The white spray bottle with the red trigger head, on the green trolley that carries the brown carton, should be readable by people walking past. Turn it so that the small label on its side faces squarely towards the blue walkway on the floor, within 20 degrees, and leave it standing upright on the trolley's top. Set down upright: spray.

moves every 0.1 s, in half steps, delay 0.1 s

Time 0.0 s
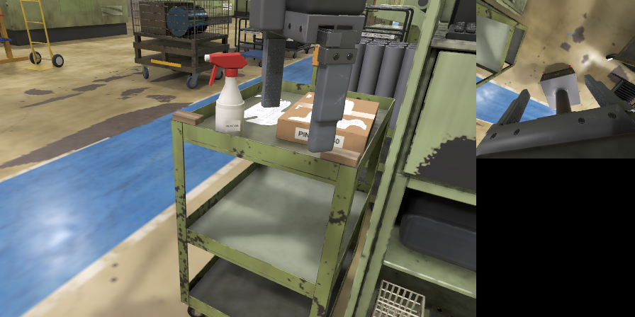C527 R512529330500600500526500404110e416442317

hold
R500502510500498498500
R499504526501494496500
R497508555504484493500
R498512583505476487500
R498516604505470483500
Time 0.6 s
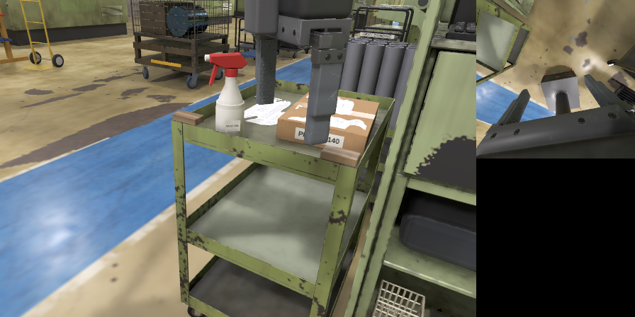C527 R512531341505600502536500407110e415442319

R497518616508468481500
R495518617512466482500
R495518617514464480500
R495518617514464480500
R495520619516462483500
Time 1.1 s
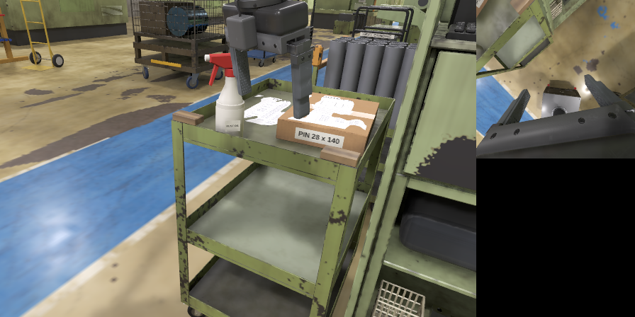C527 R510536373520597516564500423110e414442323

R494520621518460483500
R495520619520460483500
R492520621522458484500
R492522621525456485500
R490522620527452487500
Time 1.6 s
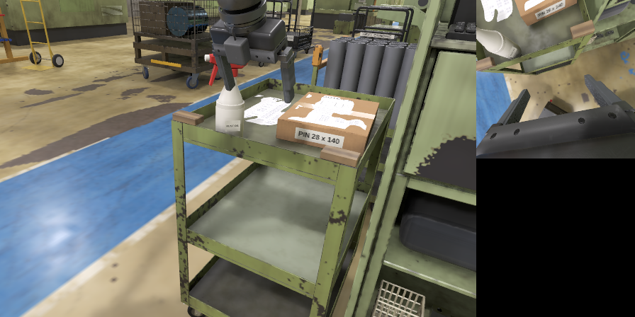C527 R508542406522588542589500453110e423445327

R488524620529450487500
R485524617533448490500
R484524611534446494500
R487520595533450498500
R488516579531456500500
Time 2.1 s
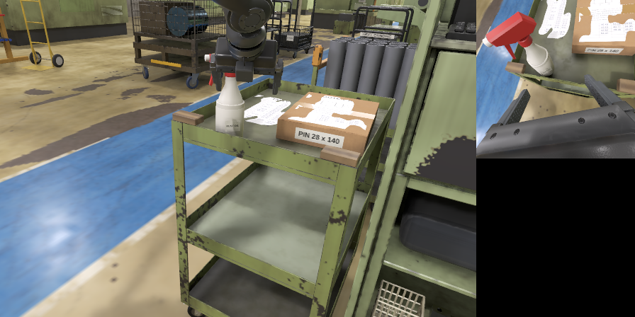C527 R504548434503573568600500495110e443456324

R491512557524466501500
R493508535516476501500
R497504516508488502500
R499500504504496501500
hold
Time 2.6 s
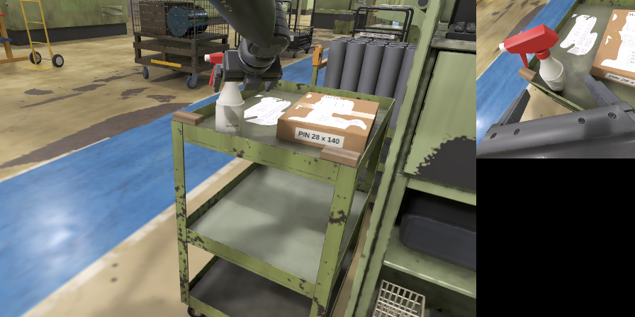C527 R502550445486562577598500518110e461472321

hold
R500502502500498500500
R500512512500492500500
R497526524500482500500
R490542541500474500500
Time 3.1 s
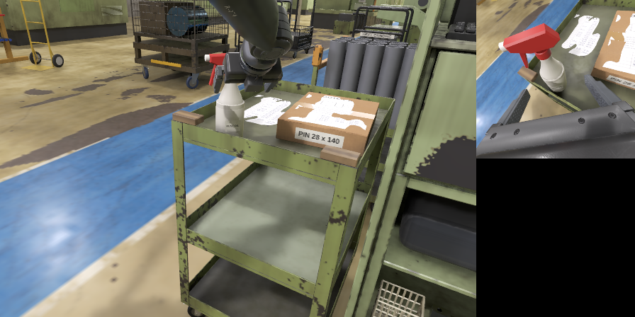C527 R502552446482562577597500522110e462474322

R486552552500468500500
R478554559500468500500
R477552557500472500500
R476542548500482500500
R480534537500490500500
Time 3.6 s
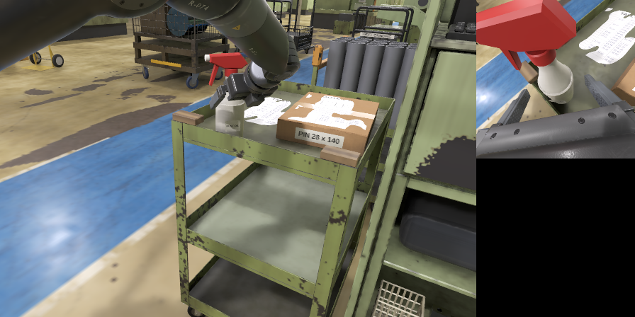C527 R496566461462562569587500548110e472493339

R487522526500494500500
R491514516
hold
hold
hold
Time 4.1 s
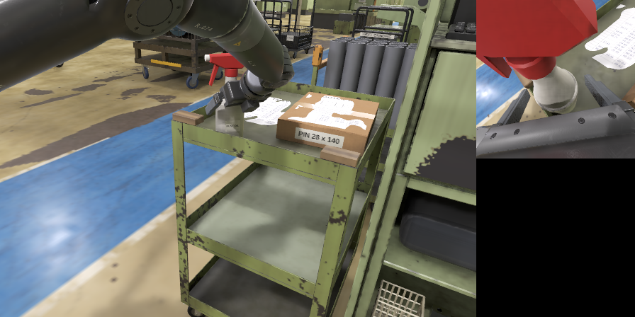C527 R494570465460562568586500551110e472496343

hold
R500500500500500500460
R500500500500500500460
R500500500500500500460
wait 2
R500498500500500500460
R500498500500500500460
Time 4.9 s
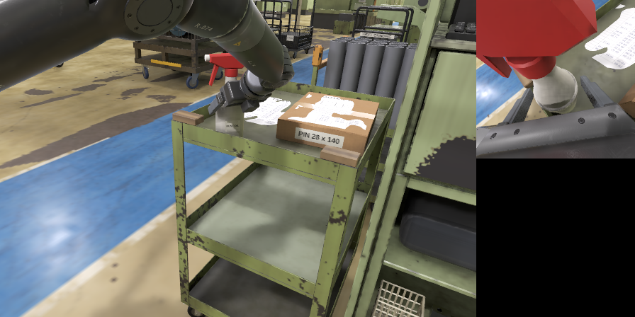C527 R494570465460562568586500551086e472496343

R500500500500500500460
R500500500500500500460
R500500500500500500490
R500498500500500500490
R500494500500500500490
R500486500
R500478500
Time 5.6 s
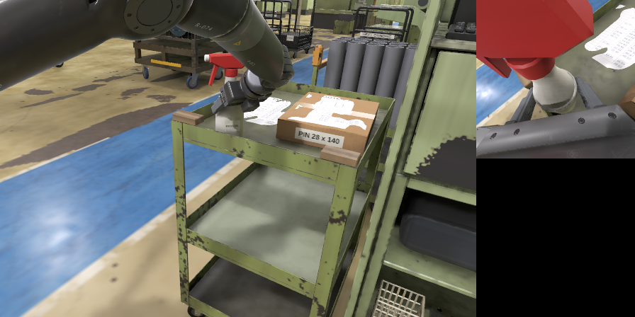C527 R494569465460562568586500551076e472496343

R500476500
R500482500
hold
hold
hold
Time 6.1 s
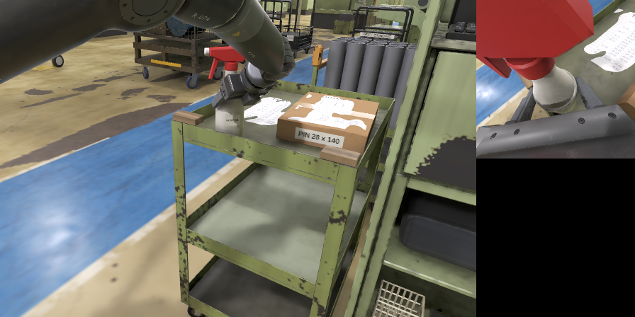C527 R494566465460562568586500551076e471494343

R500498500502506500500
R502498500502514500500
R502496500500528500500
R502496500500540500500
R504496499500552500500
R507498497500558500500
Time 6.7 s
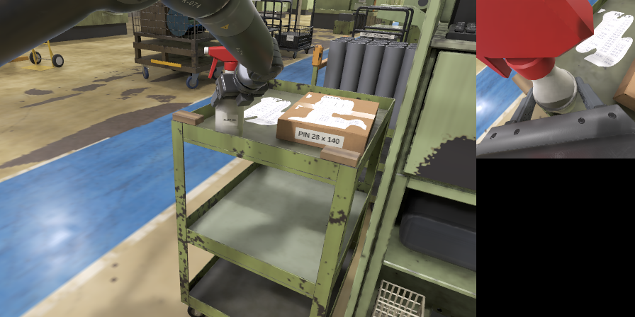C527 R494566466478561576596500528076e468486338

R507498497500560500500
R507498497500560500500
R504496499500560500500
R502496498500560500500
R505496497500560500500
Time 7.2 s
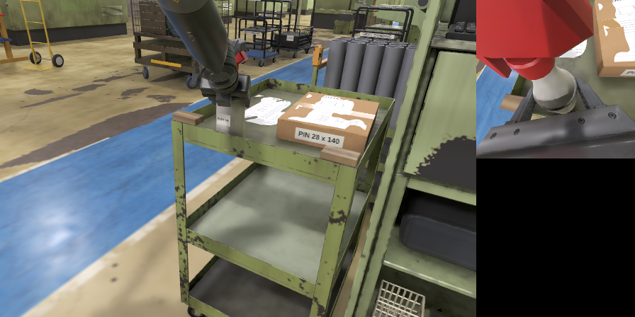C527 R496566466521561576596500473076e456472343

R505496497500562500500e422460572
R505494497500562498500e422470574
R503494496500560498500e431484572
R503494496500560500500e446498565
R503496496500562500500e464512560
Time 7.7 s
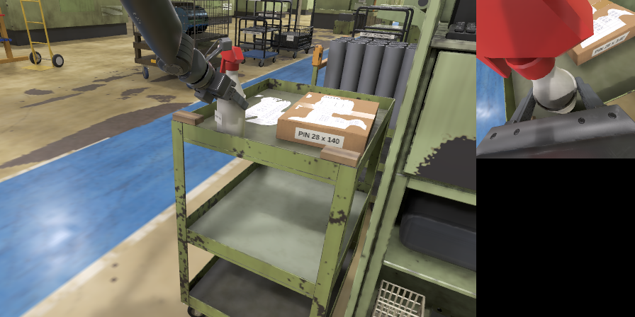C527 R497566465558561553567501426076e438466360

R503500496500562500500
R501504496500560500500
R498506498500558500500
R498506498500556498500
R498504498500550498500
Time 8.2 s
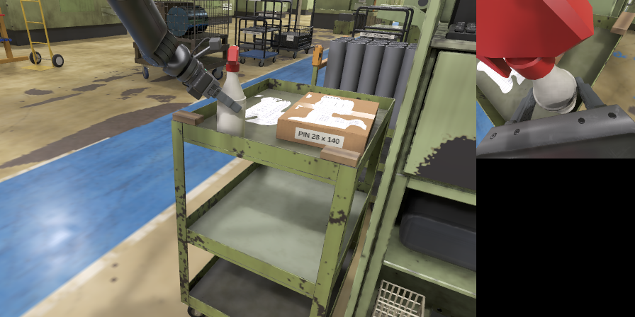C527 R498567463577562514517500401076e434475375

R498502500500540500500
R500498502500526500500
R500498500500516498500
R500502500
R500506500
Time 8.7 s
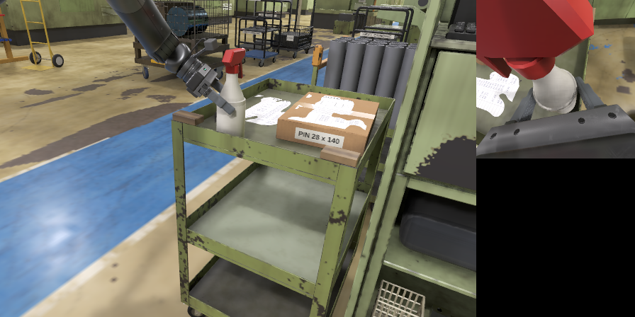C527 R498568463578562491489500401076e433482382

R500504500
R500504500
hold
hold
hold
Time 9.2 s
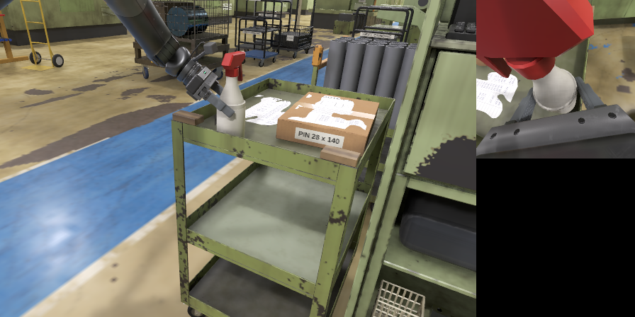C527 R498570463578562492489500401076e433482383

R500502500500500500534
R500504500
hold
hold
hold
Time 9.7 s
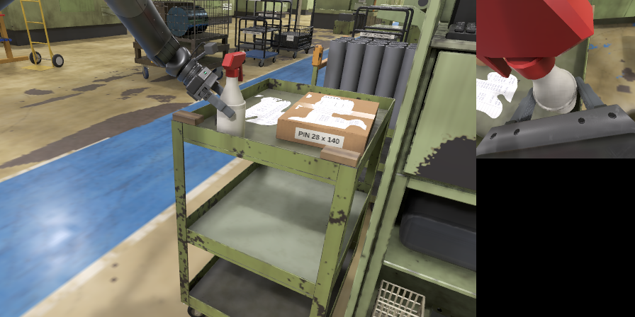C527 R498570463578562492489500401079e434482383

R498502500
hold
R500500500
hold
R498498500
R489490502500496500500
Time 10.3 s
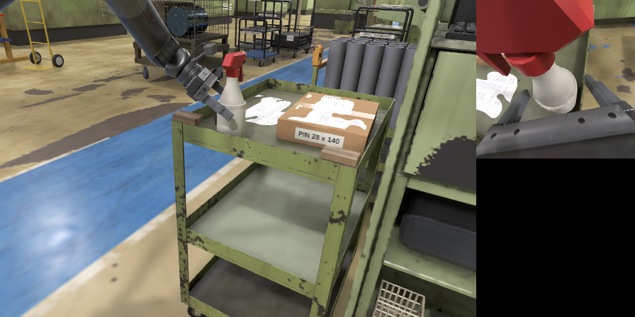C527 R498570463578562492489500401110e433483383

R475480503500492500500
R453460501500484500500
R435444497500476500500
R428432492500474500500
R429430486500474500500
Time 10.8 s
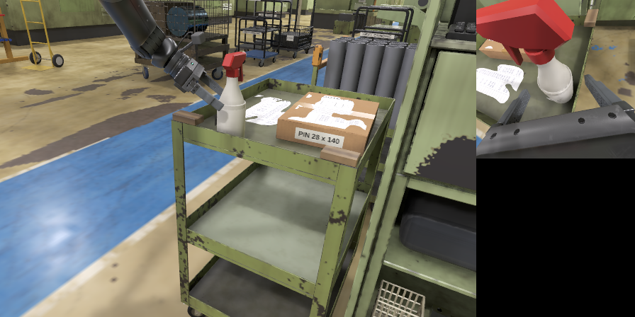C527 R488563463579561501501500400110e429473377

R434426481500476500500
R443430479500478502500
R459446482500484502500
R476464487500492500500
R489484494
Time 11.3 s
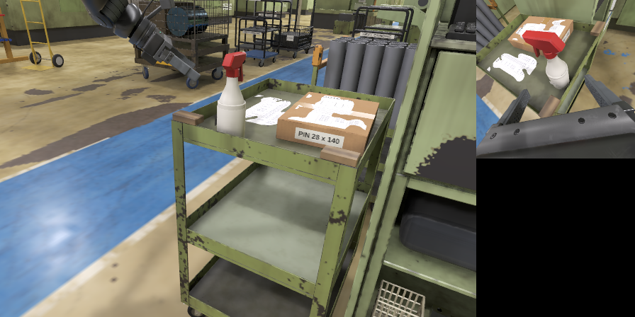C527 R472544457577562518523500403110e418455361

hold
hold
hold
R500500500500498500500
hold
hold
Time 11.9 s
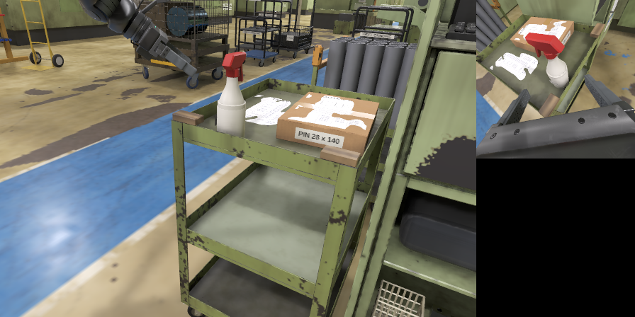C527 R471543457577561519524500403110e418455360

hold
hold
hold
hold
hold
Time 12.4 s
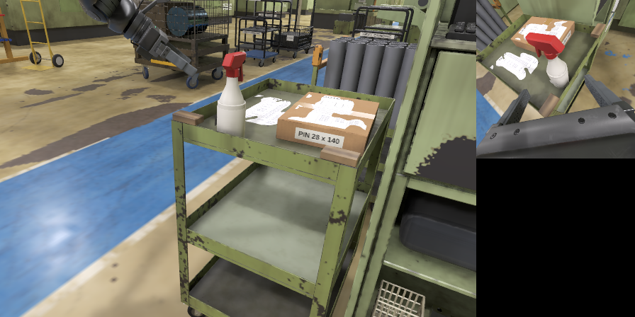C527 R471543457577561519524500403110e418455360

hold
hold
hold
hold
hold
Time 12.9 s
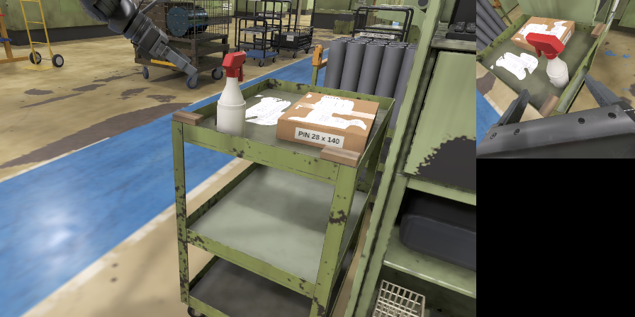C527 R471543457577561519524500403110e418455360

done
